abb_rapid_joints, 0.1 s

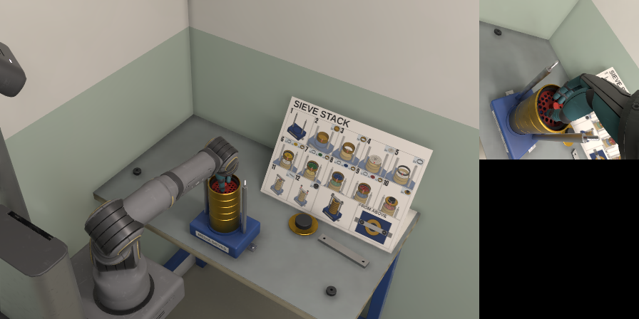R joints 137 38 125 125 -10 47 -35, 374 -81 192, 0 0 -100, 91 42 0, 22, tips 13 22 105, 18 57 106, 4 57 105. Torso joints 427. Base. Camera -506 -713 1207, 63 42 -65, 56 -83 1
MoveAbsJ [137.4,37.5,124.5,125.5,-10.3,47.5,-34.9], vmax, fine, tool0;
g_MoveTo 22.4;
Set_thumb [12.8,21.6,104.7];
Set_index [17.5,56.6,105.9];
Set_middle [3.8,56.6,105.3];
Set_torso [426.6];
Set_base [0.0,0.0,0.0];

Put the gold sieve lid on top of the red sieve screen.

MoveAbsJ [135.8,35.4,124.5,120.2,-9.4,50.2,-33.3], vmax, fine, tool0;
g_MoveTo 32.5;
Set_thumb [12.8,14.6,104.7];
Set_index [17.5,64.1,105.9];
Set_middle [3.7,64.1,105.3];
Set_base [-0.1,-0.1,0.0];
